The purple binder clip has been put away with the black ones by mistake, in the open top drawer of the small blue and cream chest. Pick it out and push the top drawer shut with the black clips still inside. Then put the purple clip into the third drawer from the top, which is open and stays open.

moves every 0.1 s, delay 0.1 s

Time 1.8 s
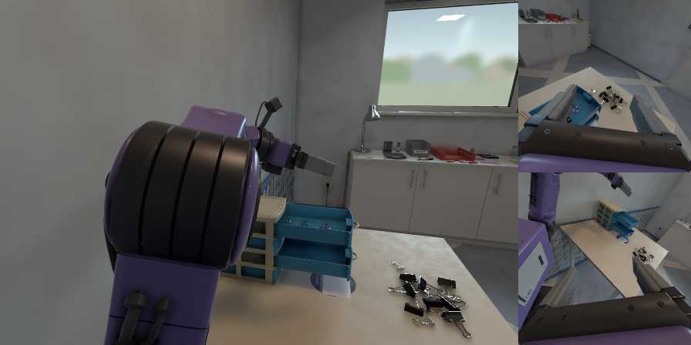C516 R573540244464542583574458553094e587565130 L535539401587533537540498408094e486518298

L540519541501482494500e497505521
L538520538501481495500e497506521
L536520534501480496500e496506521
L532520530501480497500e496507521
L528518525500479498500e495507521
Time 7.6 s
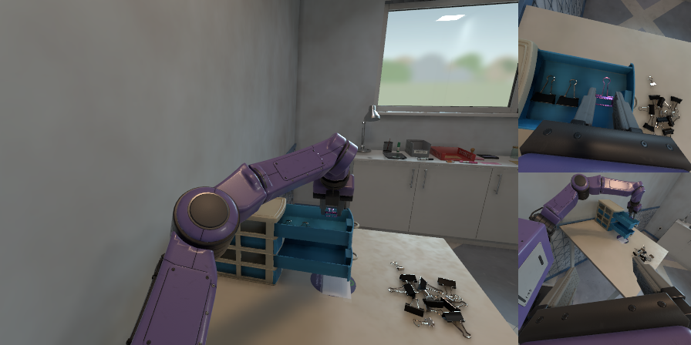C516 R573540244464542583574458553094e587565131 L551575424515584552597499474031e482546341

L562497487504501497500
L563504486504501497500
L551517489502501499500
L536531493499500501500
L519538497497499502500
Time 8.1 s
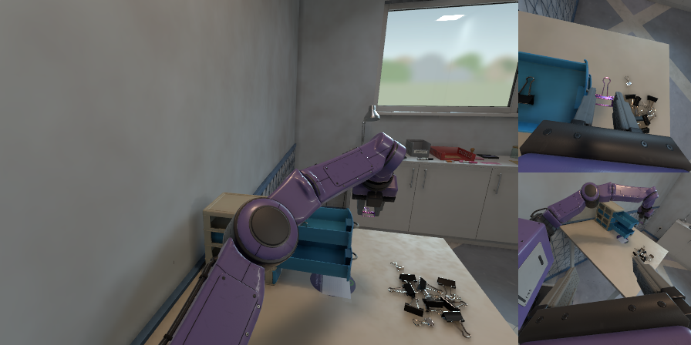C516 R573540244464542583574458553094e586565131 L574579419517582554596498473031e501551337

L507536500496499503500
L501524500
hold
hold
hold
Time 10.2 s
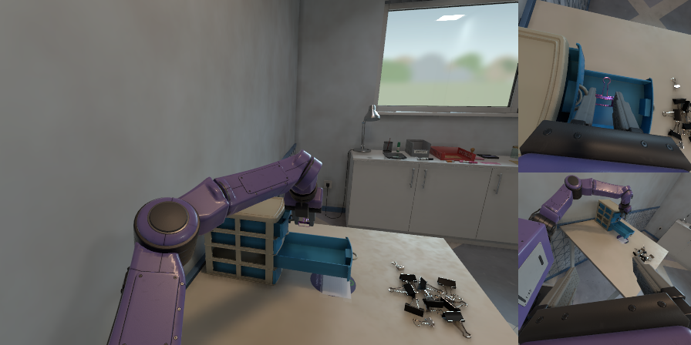C516 R573540244464542583574458553094e587565130 L529589431514584552597500474031e461553344

hold
L498500500
hold
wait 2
L515505493
L530511486
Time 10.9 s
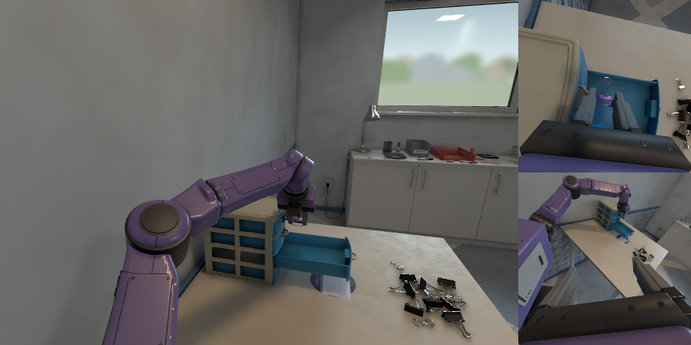C516 R573540244464542583574458553094e587565130 L527589431514585552597500474031e460553344

L540525482
L539538483500500500500
L527550488
L514554494
L504547498
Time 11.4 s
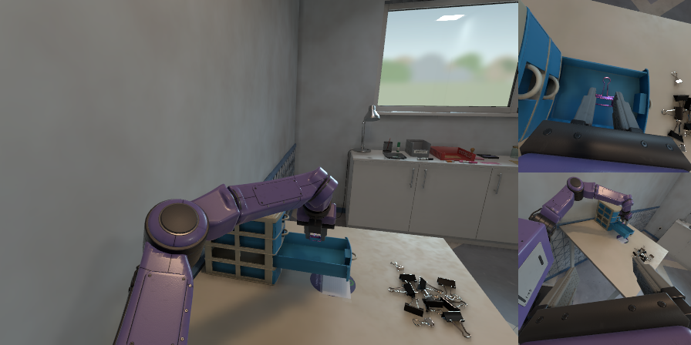C516 R573540244464542583574458553094e586565130 L540602425513585552597501475031e466555346

L501535499
L500520499
hold
hold
hold
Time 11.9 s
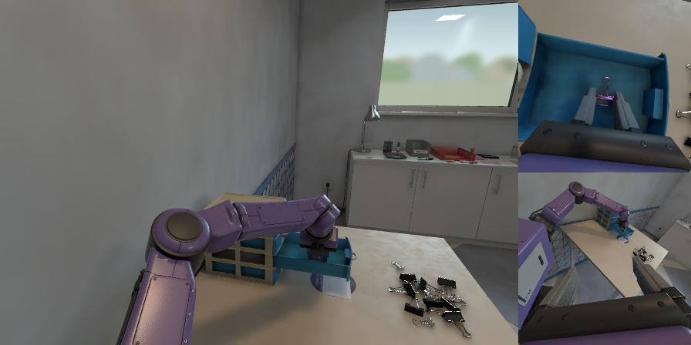C516 R573540244464542583574458553094e587565130 L541614425514585552597500474031e466558348

hold
L500500500500500500520
hold
hold
hold
L500492500
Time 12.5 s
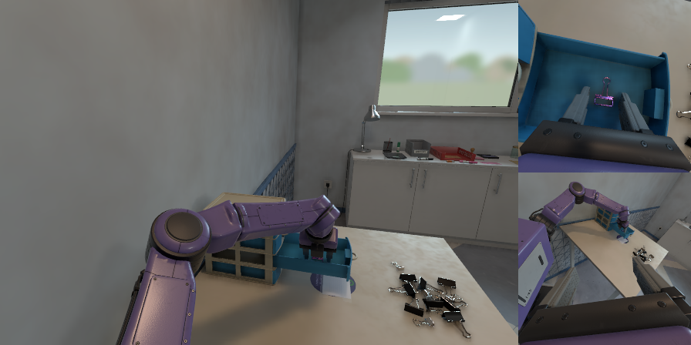C516 R573540244464542583574458553094e587565130 L541614425514585551597500474051e466558348

L500479500
L500463499500500500506
L499452498
L498445495500500500512
L495443490
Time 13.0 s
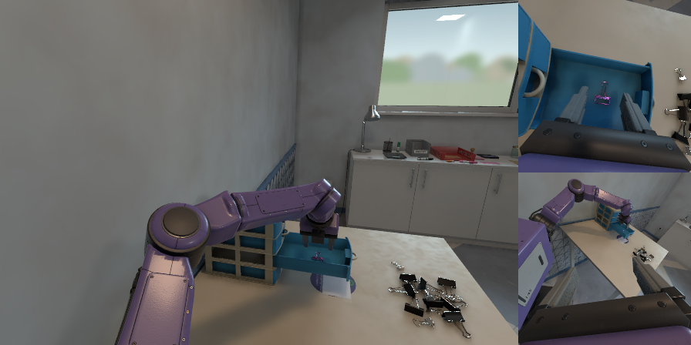C516 R573540244464542583574458553094e587565130 L541602424514585551597500474069e466555346

L493442486500500500516
L491443482
L491449481500500500508
L492458483
L494472488
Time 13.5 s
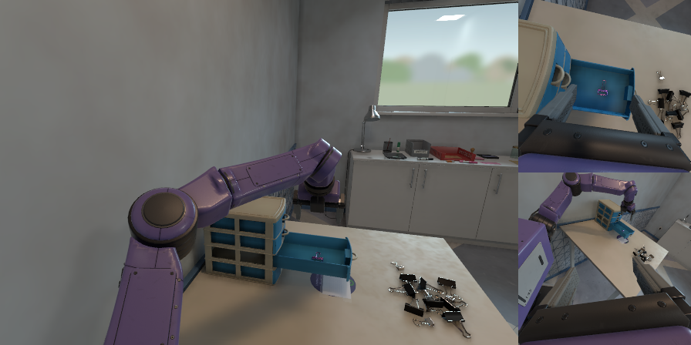C516 R573540244464542583574458553094e587565131 L538578418514584552597499474093e463547341

L497485494
hold
hold
hold
hold
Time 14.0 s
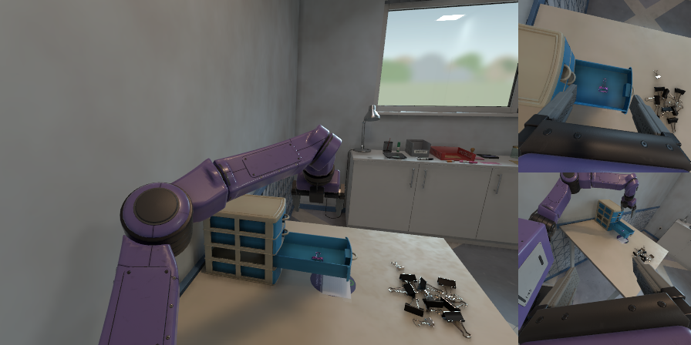C516 R573540244464542583574458553094e587565130 L537573416514585552597500474093e462544339

hold
hold
hold
hold
hold
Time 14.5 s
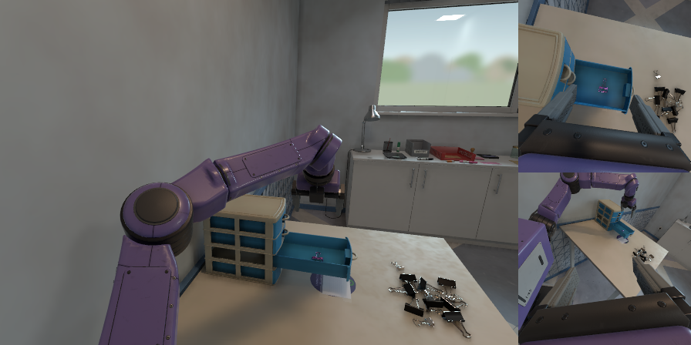C516 R573540244464542583574458553094e587565130 L537573416514585552597500474093e462544339

done
